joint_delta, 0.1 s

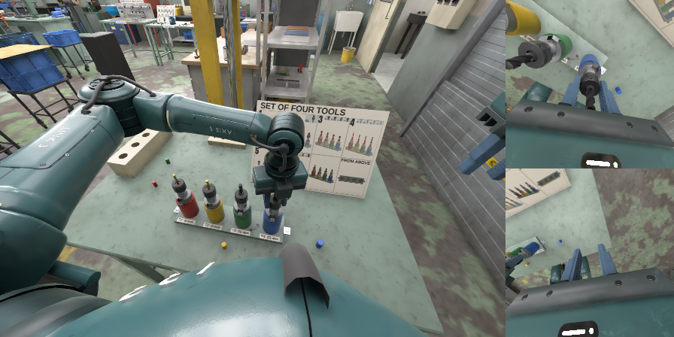R joints 113 67 -90 109 -74 107 -129, 393 -323 1103, 0 -1 -100, -12 -99 1, 31. L joints 91 19 -96 109 -92 85 -69, 372 13 930, 1 0 -100, 36 -93 0, 34. Torso joints 390. Base. Head 12 46. Camera 108 16 1319, 68 14 -72, 21 -98 0

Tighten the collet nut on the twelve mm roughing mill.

L501500500498501503239491 B500500500 E500500
